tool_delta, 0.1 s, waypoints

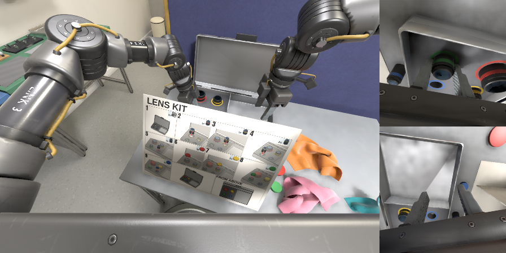R 265 395 358, -1 100 0, 4 0 -100, 55. L 24 500 458, 33 94 -10, 30 0 95, 37. Base. Head 0 54. Camera 547, 0 81 58, 100 0 0

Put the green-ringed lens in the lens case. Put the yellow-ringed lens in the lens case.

R500499500 L500500500500500500514 B500500500 E500499
